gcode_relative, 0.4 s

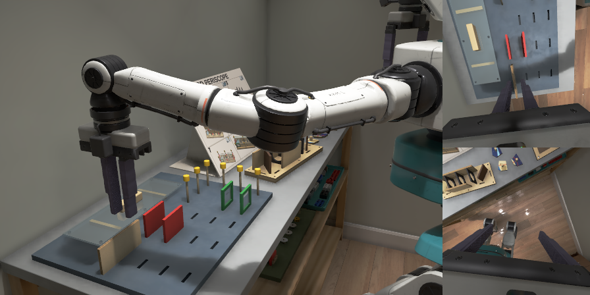R 336 -163 295, 0 0 -100, 0 -100 0, 128. L 224 755 122, 0 -1 -100, -82 -57 0, 25. Base. Camera -465 907 483, 83 -45 -34, -48 -88 -2

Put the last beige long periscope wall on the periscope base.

T2 G91 G1 X-6.3 Y18.7 Z-25.1 A0.2 B0.3 C0.4 S27.9
